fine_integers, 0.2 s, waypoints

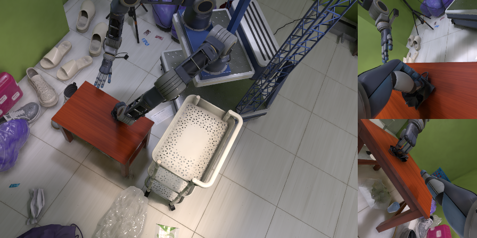R 717 -14 382, 15 23 -96, 53 80 27, 25, tips 46 87 62, 22 121 81, 3 129 86, -15 122 82. L 667 201 371, 0 0 -100, -11 99 0, 0, tips 11 -34 104, 16 -42 105, 3 -42 103, -11 -42 103. Camera 794 878 1842, -25 -35 -90, -95 28 16
71681,-1376,38181,8810,29037,4037,2518,4624,8709,6230,2226,12088,8104,334,12886,8585,-1492,12190,8194,66746,20082,37128,1763,-31358,22,0,1080,-3413,10359,1559,-4196,10520,350,-4155,10337,-1100,-4227,10278

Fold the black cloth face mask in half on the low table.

71679,-1370,38181,8809,29038,4036,2481,4632,8704,6233,2229,12077,8117,337,12882,8591,-1481,12209,8113,66729,20089,37124,1766,-31357,22,1854,1284,-2154,10459,1753,-5534,10512,356,-5464,10547,-1040,-5333,10215
